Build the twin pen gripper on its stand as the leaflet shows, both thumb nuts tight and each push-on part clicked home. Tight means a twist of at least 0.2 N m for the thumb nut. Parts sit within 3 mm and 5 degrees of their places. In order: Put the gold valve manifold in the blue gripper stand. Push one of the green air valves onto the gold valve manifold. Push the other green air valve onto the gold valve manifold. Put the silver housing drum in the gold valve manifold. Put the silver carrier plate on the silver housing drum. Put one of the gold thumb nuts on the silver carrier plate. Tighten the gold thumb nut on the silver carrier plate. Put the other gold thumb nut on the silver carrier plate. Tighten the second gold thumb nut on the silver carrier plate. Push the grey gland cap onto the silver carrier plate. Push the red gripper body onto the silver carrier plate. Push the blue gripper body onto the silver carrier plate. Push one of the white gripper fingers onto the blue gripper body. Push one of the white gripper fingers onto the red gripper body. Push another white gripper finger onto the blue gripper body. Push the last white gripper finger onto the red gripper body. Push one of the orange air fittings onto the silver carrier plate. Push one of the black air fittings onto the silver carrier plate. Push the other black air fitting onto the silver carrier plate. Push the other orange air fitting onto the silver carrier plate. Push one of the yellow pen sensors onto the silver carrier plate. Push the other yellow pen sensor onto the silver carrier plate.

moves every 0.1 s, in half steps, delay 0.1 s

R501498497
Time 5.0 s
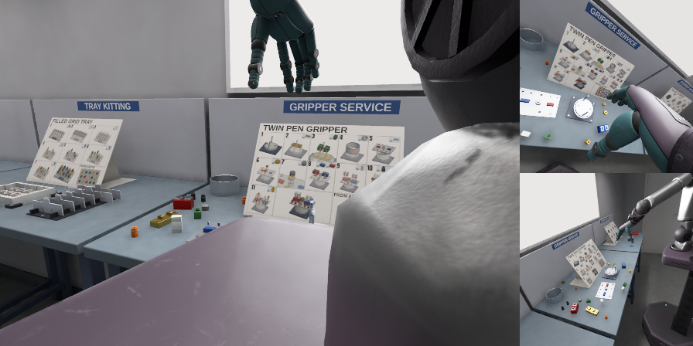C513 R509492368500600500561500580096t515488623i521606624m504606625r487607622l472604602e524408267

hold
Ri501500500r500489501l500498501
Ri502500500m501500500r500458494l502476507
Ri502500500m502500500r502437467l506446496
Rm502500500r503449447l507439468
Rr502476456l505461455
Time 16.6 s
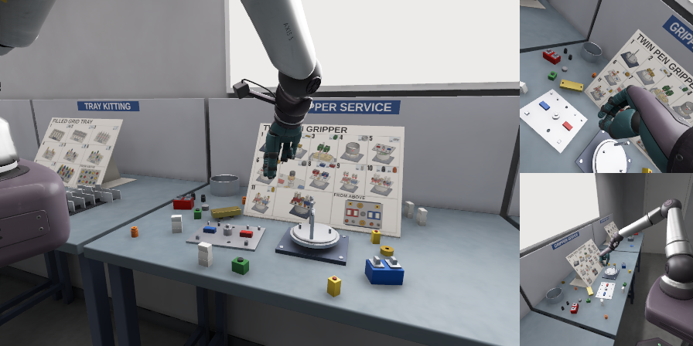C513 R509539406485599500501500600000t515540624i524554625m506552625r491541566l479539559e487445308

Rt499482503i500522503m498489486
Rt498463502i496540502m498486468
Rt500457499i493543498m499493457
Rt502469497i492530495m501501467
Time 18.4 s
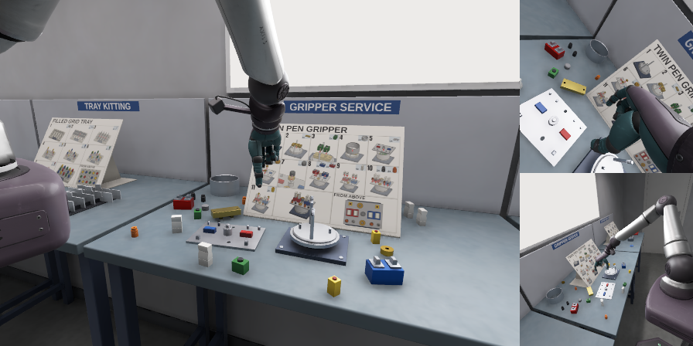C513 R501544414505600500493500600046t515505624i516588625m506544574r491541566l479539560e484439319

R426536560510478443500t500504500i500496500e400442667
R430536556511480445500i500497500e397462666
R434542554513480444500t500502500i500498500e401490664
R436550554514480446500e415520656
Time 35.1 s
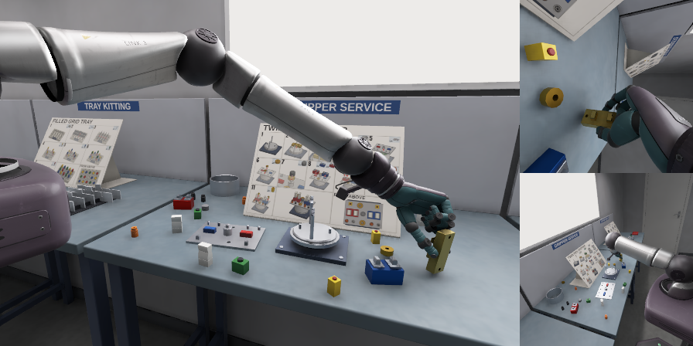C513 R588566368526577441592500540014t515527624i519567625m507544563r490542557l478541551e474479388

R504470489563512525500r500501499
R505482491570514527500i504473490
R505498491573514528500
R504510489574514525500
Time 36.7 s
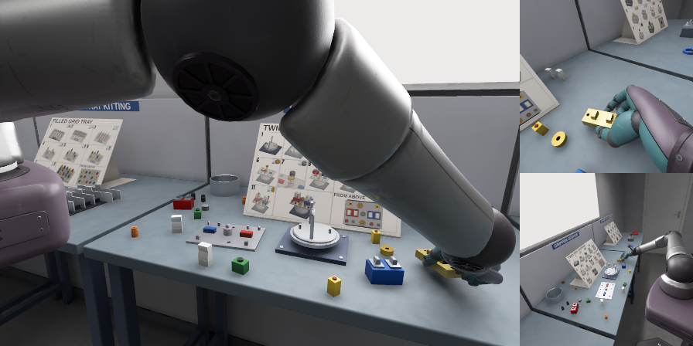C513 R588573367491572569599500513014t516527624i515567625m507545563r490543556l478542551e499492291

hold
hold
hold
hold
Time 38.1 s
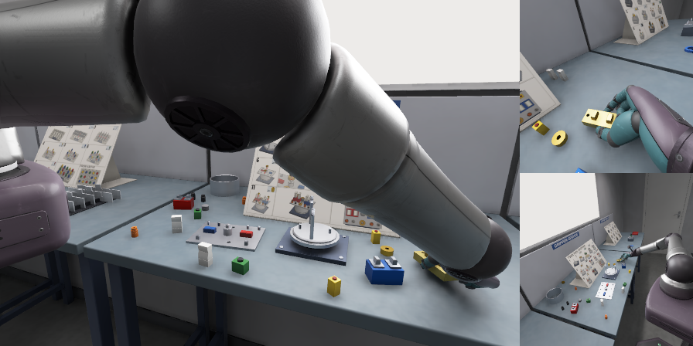C513 R588575368492569572599497513014t515527624i515567625m507545563r490543556l478542551e498496290

R497510499
R498508501t501521493i504479493
Rt500507498i501493498
Rt500499500i500501500
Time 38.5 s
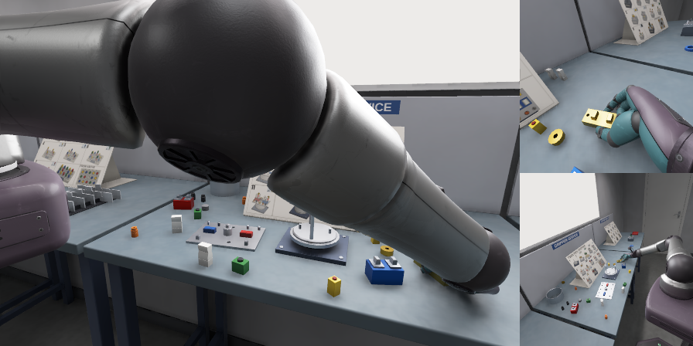C513 R588577367493569572599496513014t516527624i515567625m507545563r490543556l478542551e498499289

Rt499497500i499503500
Rt499495500i500504500
Rt498492500i500505500m500499505r500499502l500498504
Rt498492500i501505500m500498507r500498507l500499503
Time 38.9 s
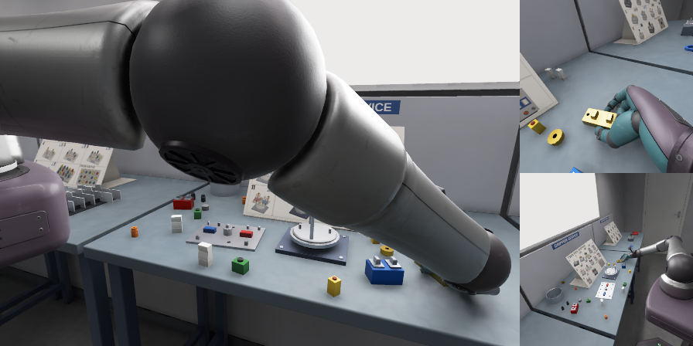C513 R589577367493569572599496513018t517525624i514571625m507545563r490543556l478542551e498500289

Rt497493500i501501500m500498508l501498506
Ri500499500m500500506r500499503l500500503
R496500500t496496501m500501504r500500502l500500503
Rt496496501m500501503r500500502l500500502
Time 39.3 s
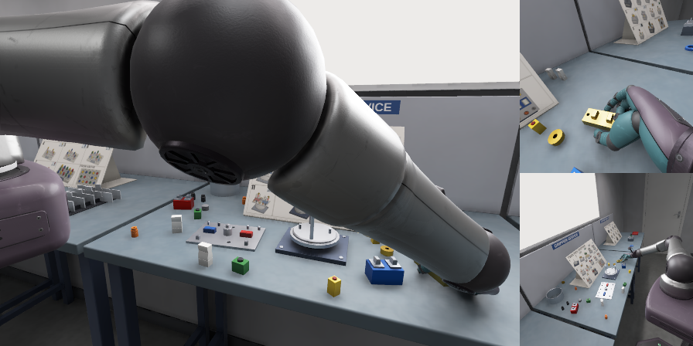C513 R588577368493569573599496513024t517520624i515574625m507543572r490540562l478540556e498500289

Rt495496501
Rr500500502
Rt495497500r500500502l501500501
R496498500
R496482500l500499501
R496460500t494498500l500499501
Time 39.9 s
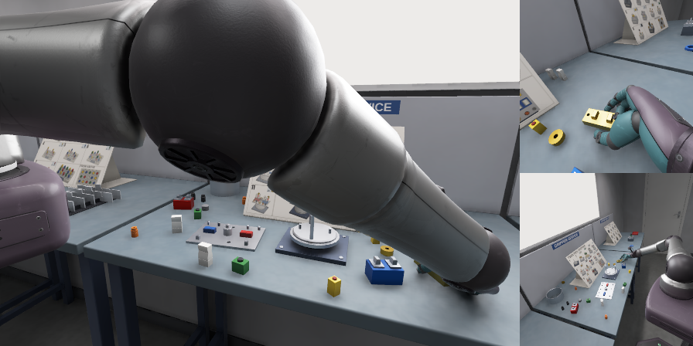C513 R588577368493568573599496513025t516519625i515574625m507543574r490540566l479540559e498499289

R497446499t497500500
R497444499t502502500
R497462499t504503500
R498478501
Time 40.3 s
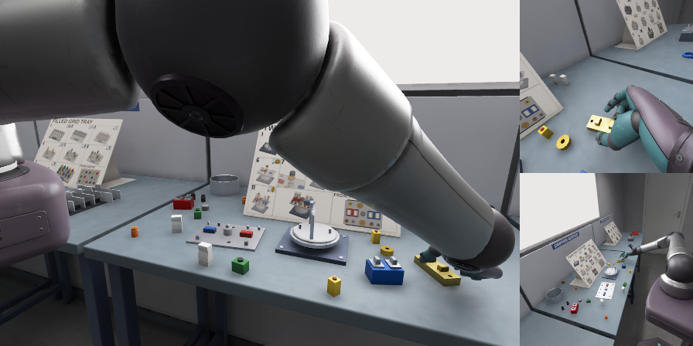C513 R588570367493569572599496513026t512517625i515574625m507543574r490540566l479539560e497493288

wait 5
R497498499
hold
hold
Rt500499500i500502501m500500501
Rt500493501i501509502m499501512
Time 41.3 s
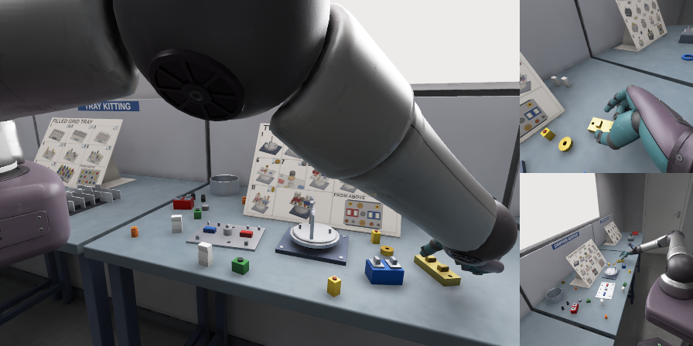C513 R588567368493569572599496513024t515520625i515574625m507543574r490540566l479539560e497491288

Rt500481501i503520501m498513533
Rt500473499i507525499m498539546
Rt500476497i506519498m498557537
Ri506512497m502543518
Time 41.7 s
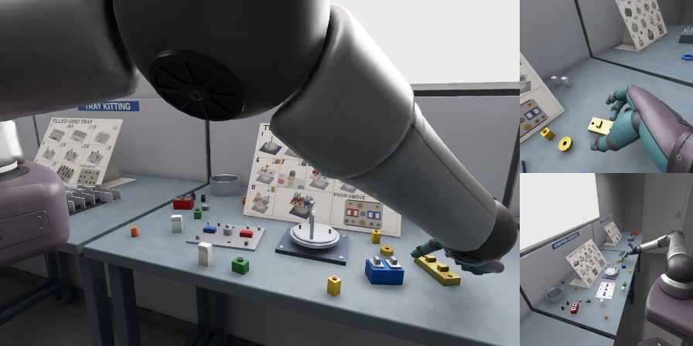C513 R588567368493569572599496513057t515503626i518594627m505556608r490540566l479539560e497491288

Rm502526502
Rm502512499
hold
hold
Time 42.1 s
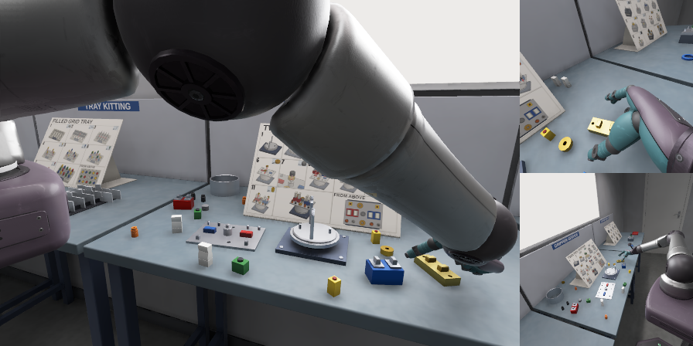C513 R588567368493569572599496513096t515488623i523601626m506605625r490540566l479539560e497491288

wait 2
R497494499490500498500t500508502i500499500m500495500
R498492501480500498500t500518502i500491500m500487500
R497490503463502496500m500487500
R497490503453502496500t500512500m500488500
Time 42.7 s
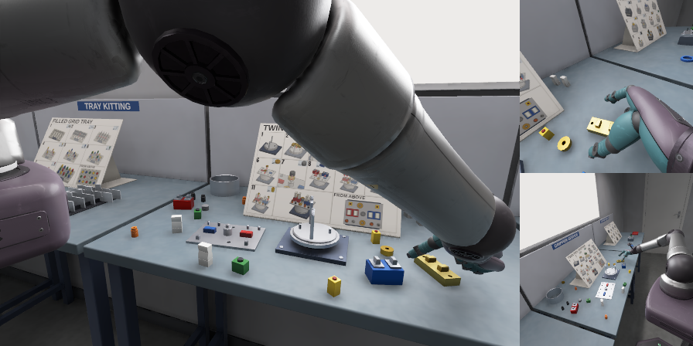C513 R588567367494572569599496513089t515496624i523597627m506601625r490540566l479539560e498488289

R497490503441504495500t500511500i500493499m500488500
R497488503435504495500t500512500i500490500m500488501
R499486503435504495500t500505500i500490500m500488500
R501484502441504495500t500503500i500489500m500495500
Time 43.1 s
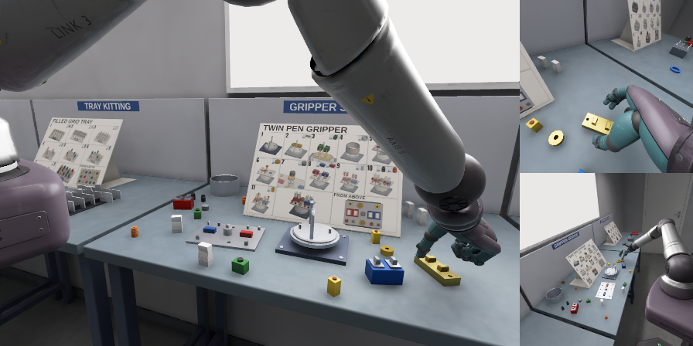C513 R588567367495587549599498513062t515510625i523589626m506587625r490540566l479539560e499469309

R503486497455502496500t500502500i500496500m500495500
R502488495468502496500i500495500m500497500
Rt500503500
R498496496t501506499i500495499m500497499r500500499l500500499
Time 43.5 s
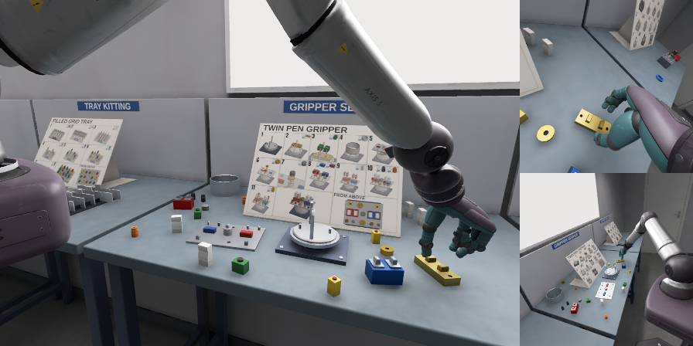C513 R589566366498599517599500511046t515516625i523578626m506577625r490540566l479539560e496459334

Rt501500500i500499500m500499500r500499500l501500500
Rt501500500r500499500
Rt500498500r500500501
R497502499
R497510499
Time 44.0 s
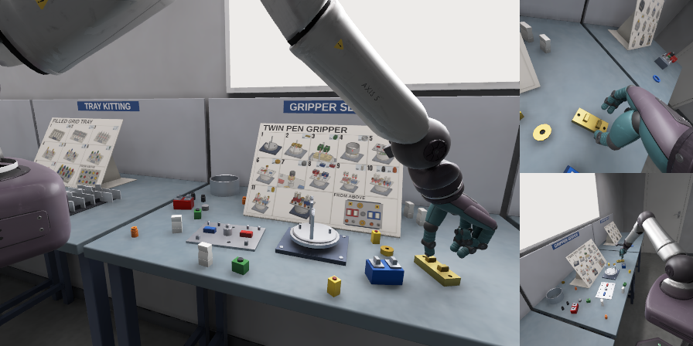C513 R589565365499599514599500511042t516518624i523575626m506575625r490540566l479539560e495459337

R497522499
R498534501500498500500
R498540501
R497536499
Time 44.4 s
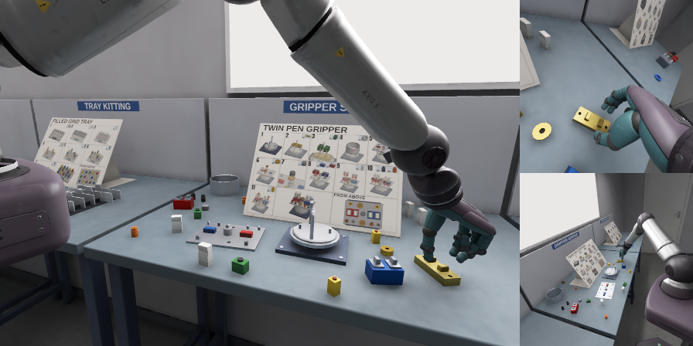C513 R589569365499599514599500511043t515518624i523575626m506575625r490540567l479539560e496461337

R497532499t500505500i500494500m500495500
R497520499
R498516501t500505500i500494500m500495500
Rt500504500i500493500m500495500
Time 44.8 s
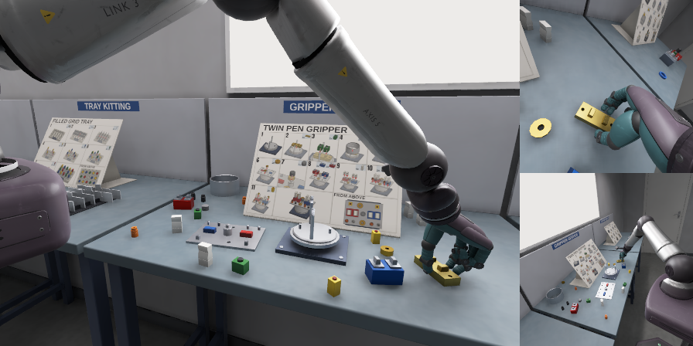C513 R589574365498599514599500512038t515520624i523572626m506573625r490540567l479539560e498465337

Rt500504500i500493500m500495500
R496500500t499500500i500498499m500495500
Rt500505499i500495498m500498499r500500499
Rt501516496i499491497m500494497r500500497l500500498
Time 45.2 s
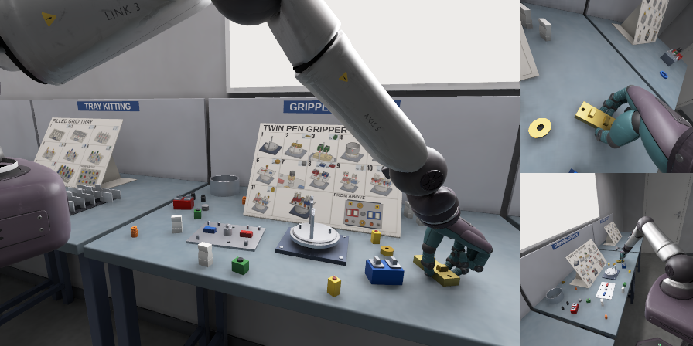C513 R589576366499599514599500512029t515523625i524567626m506567626r490540567l479539560e498466337

Rt502527492i498486496m500490495l500500497
Rt503529490i498485495m499488495r500500497
R497494499r500500497l501500497
R494478502500496500500t503528491i498485496r500500497
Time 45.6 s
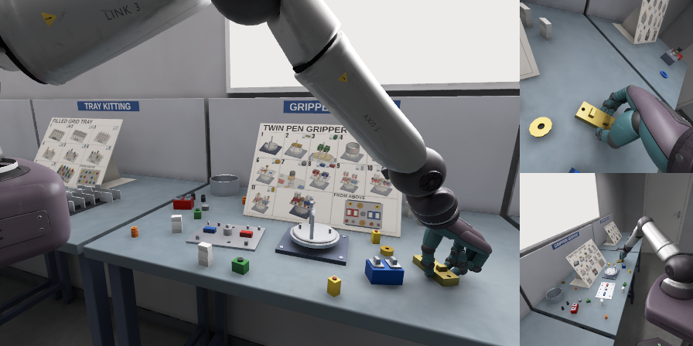C513 R589576366498599514599500512027t515524624i524566625m507566625r490540564l479539557e498466337

R487458506500492500500r500500497l501501498
R461444521500478500500r500500497l500500498
R431442536500462500500
R402450555500442500500i498484495r500501497l500500498
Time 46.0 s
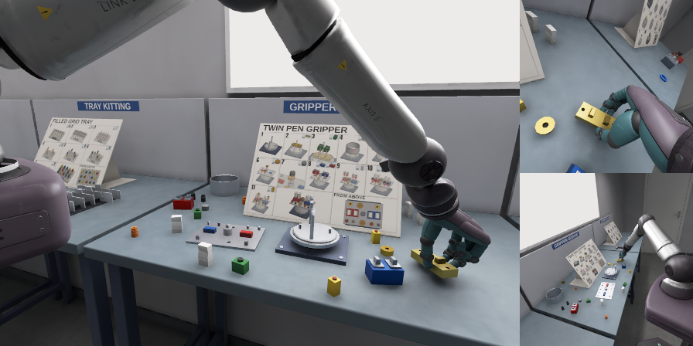C513 R587571367498599513599500516026t515525624i524566626m506566625r490540560l479540554e497462335

R386456564500430500500
R379462569500422500500
R378464572502418499500r499501499l500501499
R378468572503418501500
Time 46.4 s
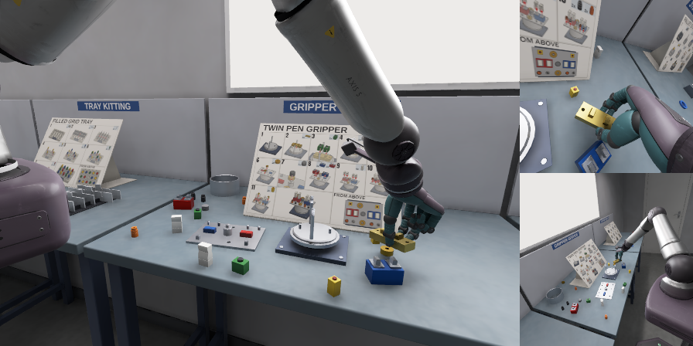C513 R569564377493599511586500551026t515525624i524566626m506566625r491541557l479540552e494453321

R379470569503420501500
R384476565501430502500r500501499l500501499
R394484558501440502500
R418496546501456502500
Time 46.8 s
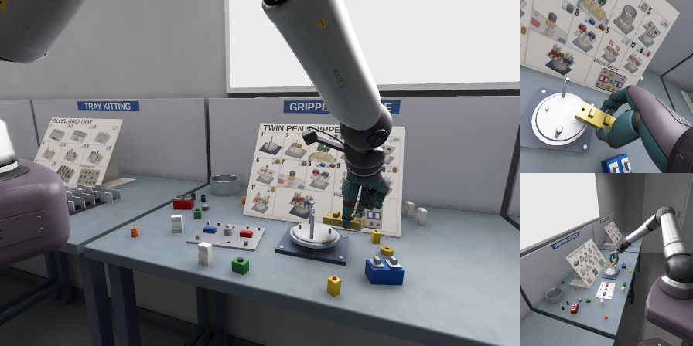C513 R549559389489599507554500584026t515525624i524566626m506566625r490541557l478541552e493454311

R442506532501470502500
R466508517
hold
hold
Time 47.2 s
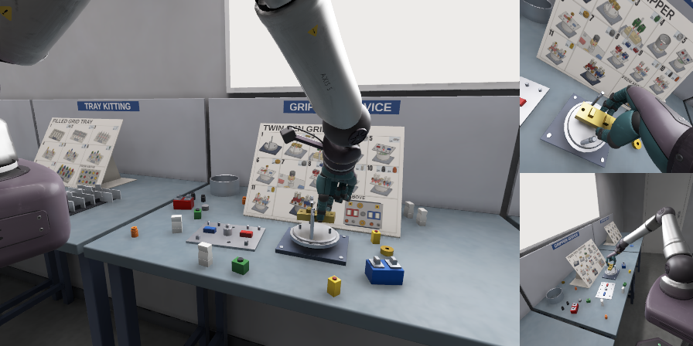C513 R538559395487599504535501594026t515525624i524566626m506566625r490542556l478541551e494455311

hold
hold
R499504498
R501510497502502499500
R503514497
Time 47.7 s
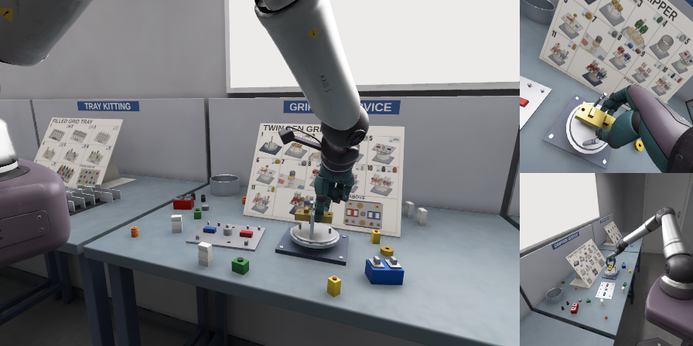C513 R537560395487599504535500594026t515525624i524566626m506566625r490542556l478541551e494455311

R505514496502504499500
R503512497
R501508497
R497506499
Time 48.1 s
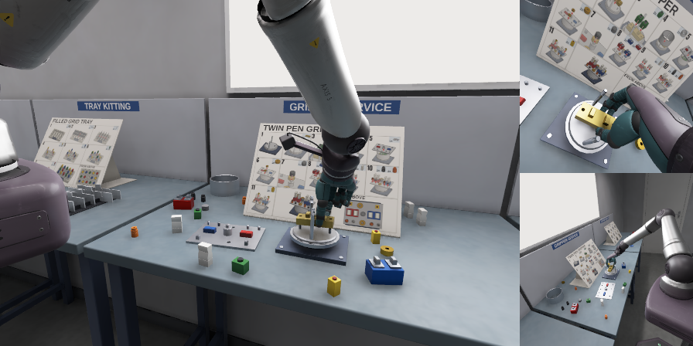C513 R538562395487599506536500593026t515525624i524566626m506566625r490542556l478541551e495458310

R497506499
R497510499
R497510499
R497510499
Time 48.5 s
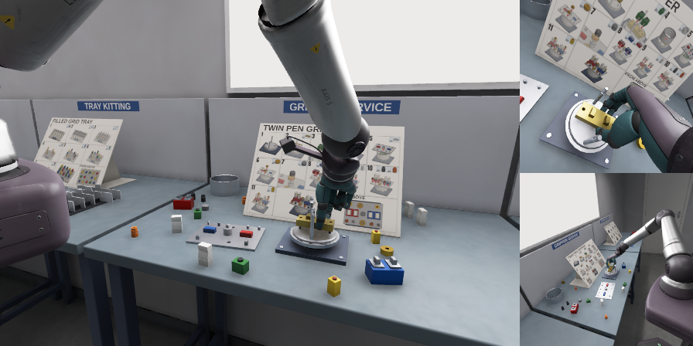C513 R538564395487599506536499593026t515525624i524566626m506566625r490542556l478541551e496459310

hold
hold
hold
hold
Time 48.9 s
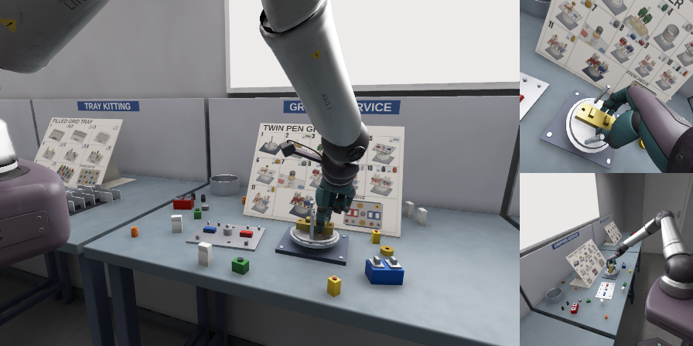C513 R538565395487599505536500593026t515525624i524566626m506566625r490542556l478541551e496460310

R500500500
R500504500
R499506498
R497508499
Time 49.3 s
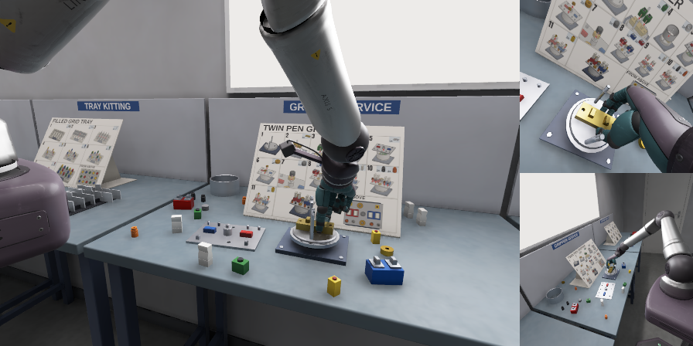C513 R538565395487599506536500593026t515525624i524566626m506566625r490542556l478541551e496460310

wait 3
Rt502515497i499492498m500494499
Rt500501500i500500501m500499500
Rt500498500i500502500m500502500
Rt500496500i500504500m500504500
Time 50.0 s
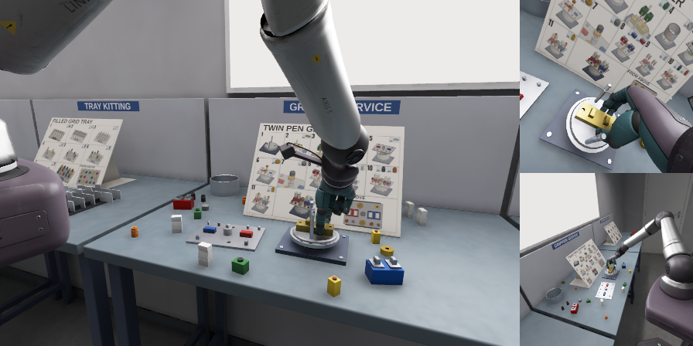C513 R538566395487599506536499593028t515524624i524566626m506566625r490542556l478541551e496461310

Rt500496499i500505499m500505499
Rt500497500m500504500
Rt500499500i500502500
Rt500501500i500502500r500499502l500499501
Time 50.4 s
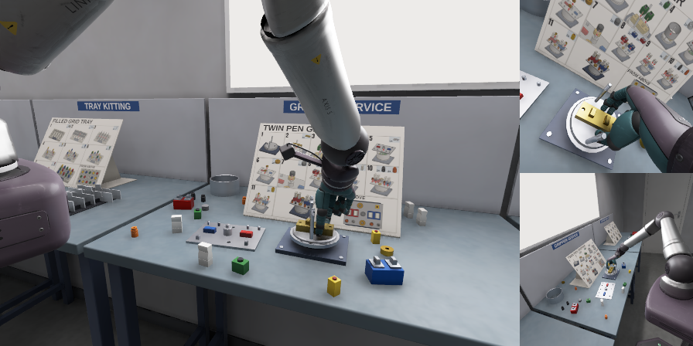C513 R538567395487599506536499593037t515519624i524571626m506571625r490542556l478541551e497461310

hold
Rl500499501
Rr500500502l501500502
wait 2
R498480501
R498456501
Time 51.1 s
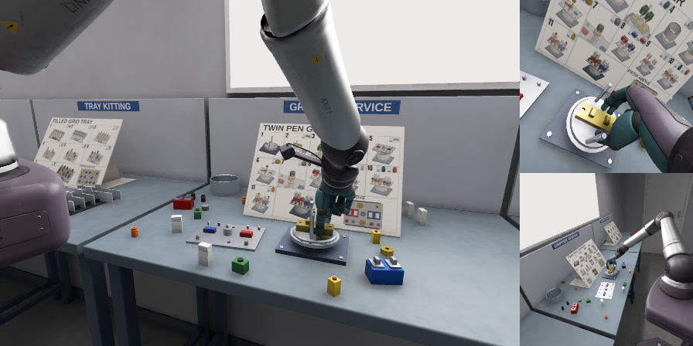C513 R538567395487599506536499593037t515520624i524573626m506572625r490541559l479540554e497461310

R498424501r500500502l500500502
R494404496r500500503l500498503
R477392486499502498500r500500503
R451398473498506496500t500504501i500496500m501497501r500499505l500499504
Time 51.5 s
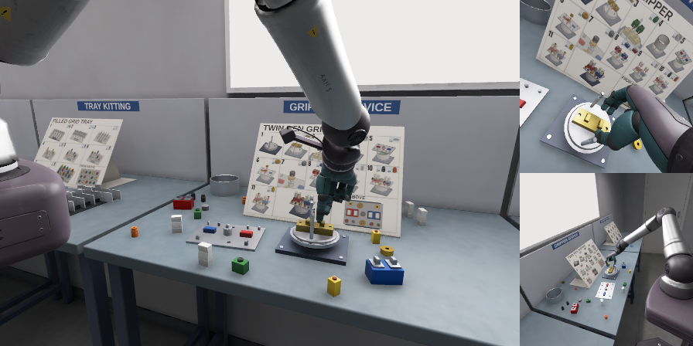C513 R538557395487599506536499593038t515520624i524573626m506572625r490541561l478540555e493454310

R415434454497510493500t501506499i500496499m500498499r500499503
R386476438497514493500t500503500i500497500m500498500r500500503
R369516428494516492500t501508498i499495499m500495498r499500500
R366536427494518492500t500498500i500501500m500501500r500500501
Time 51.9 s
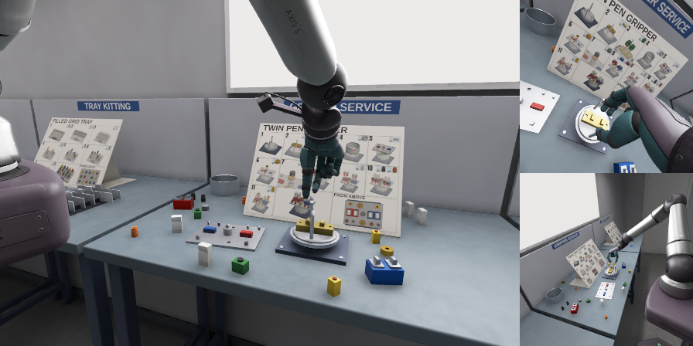C513 R527544389491599505541499591030t515525624i524569625m506570625r490540565l478539559e481438305

R370548430493518490500t500507499i500497499m500497499r500500499l501500499
R378556433494516492500t499497501i500502500m500502501r500500501l501500500
R397562442495514493500i500501501
R422568455496510495500i500502501r500500501l500500501
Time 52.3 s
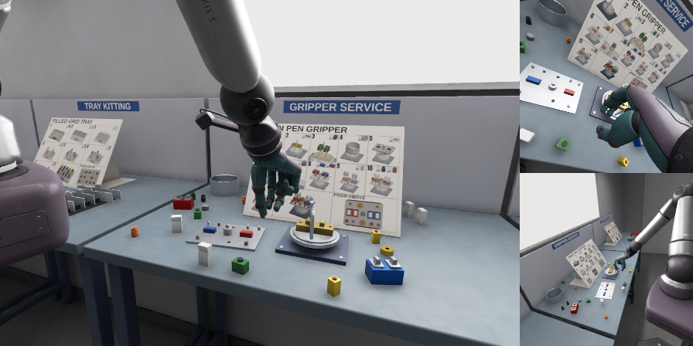C513 R507550378497600503549499587025t515528623i524567625m506568624r490540566l479539559e471430302

R451562473497506497500
R472554486497504497500e543536508
R489534494e530526504
Re516514502
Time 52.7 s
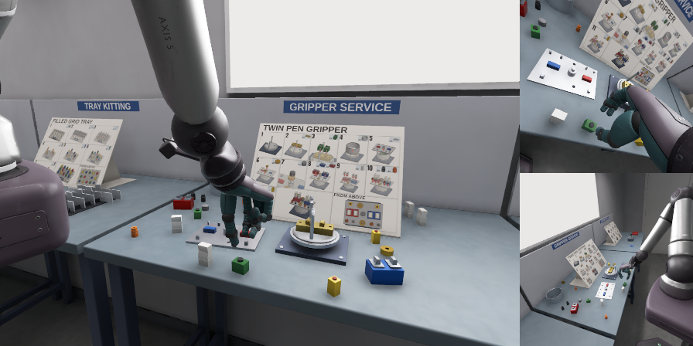C513 R494562371500600500555500584030t515525624i523569626m506569625r490540566l479539560e476433303

hold
hold
R497510499500498500500
R497524499
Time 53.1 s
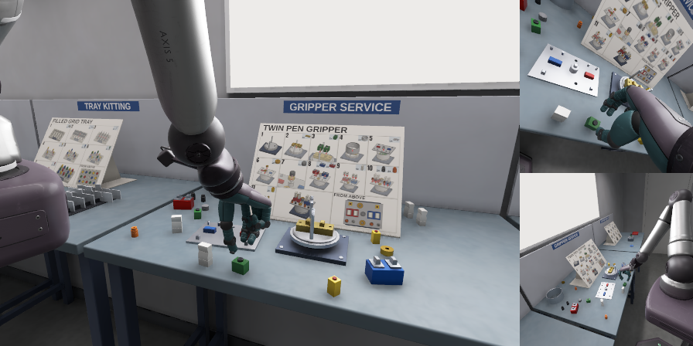C513 R494564370500600500555500583030t515525624i523569626m506569625r490540566l479539560e478435303

R497536499500496500500
R498540501500496500500
R498536501500496500500
R497532499t500505500i500494500m500496500
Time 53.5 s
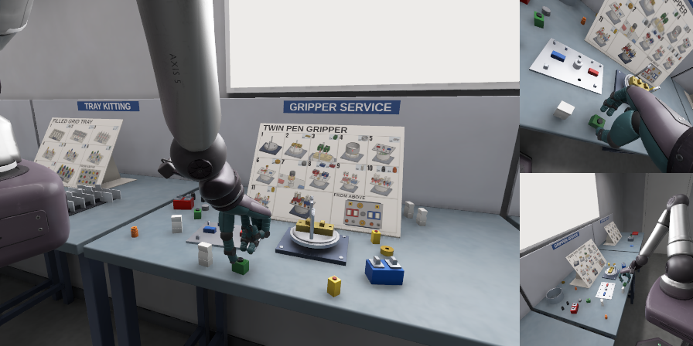C513 R494570370500600500553500585030t515525624i523569626m506569625r490540566l479539560e482440303

R497522499
R499516498i500494500m500495500
Rt500504500i500494500m500495500
R499504498i500494500m500496500
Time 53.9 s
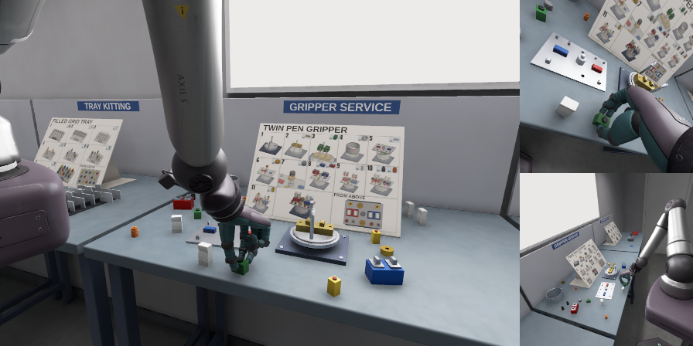C513 R494574370500600500553500585020t515529624i524563626m506565625r490540566l479539560e486445303

Rt500499500i500499499m500495500
Rt501504499i500497499m500499499r500500499
Rt501513496i499494498m500496498r500500497l500501498
R498500501t502521493i498490497m500493496l501500497
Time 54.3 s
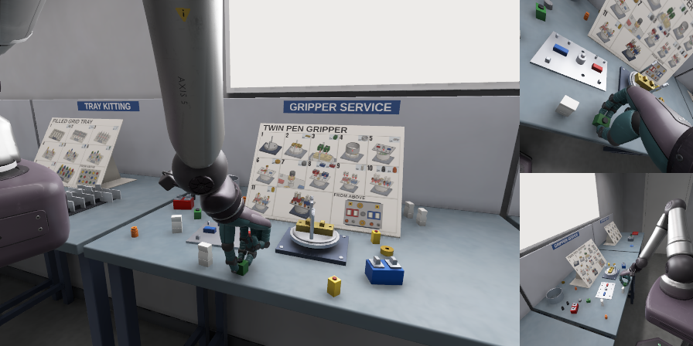C513 R494574370500600500553500585018t515529624i524561625m506562625r490540566l479539560e487446303

R498500501t502521493i498489497m500492497r500500497l501500497
R498496501t503524491i498487495m499490495r500500497l501501497
R497478499t505534484i497482492m499484492r500500497l501500498
R497454499t505535484i497481492r500500497l500500498
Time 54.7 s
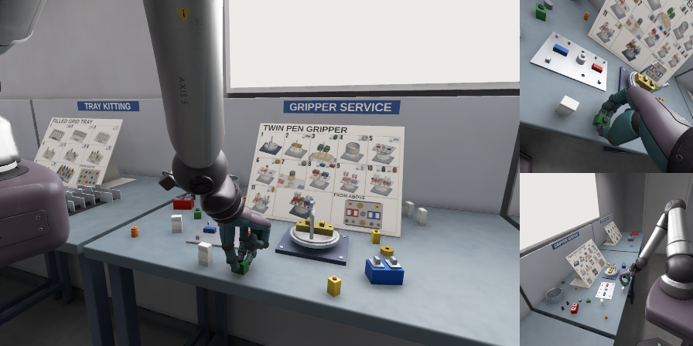C513 R494574370500600500553500585015t515531624i524560626m506562624r490540562l479540556e487446303

R497422499t505536483i496480492m499483492r500500497l500500498
R503398501500504500500l500500498
R518388512499522507500r500501497l500501498
R536392524499542513500
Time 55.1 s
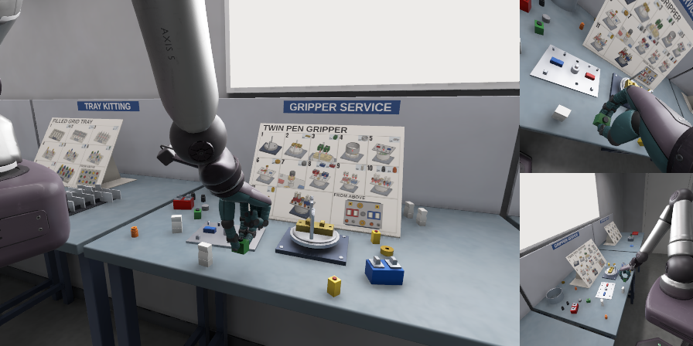C513 R494561370500600500554500584014t514532624i522560626m507561624r490540559l479540553e477435303

R551420537499556518500
R558448543502560519500r499501499l500501499
R560472544501560517500
R559484540502556514500
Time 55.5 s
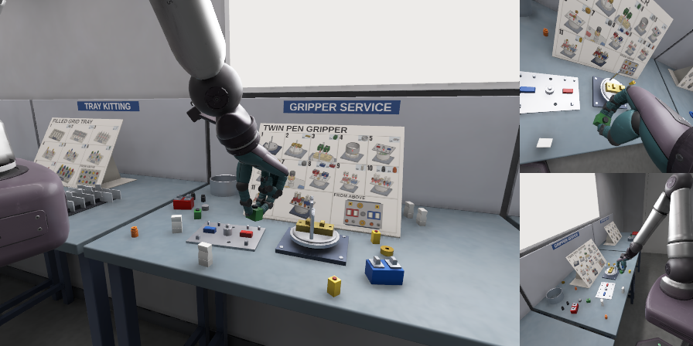C513 R502548376489599501577507563014t514532624i521560626m507561624r490541557l478541552e462420318

R553490538502554510500r500502499
R549494533502552506500
R546498532500550500500
R546500530498548496500
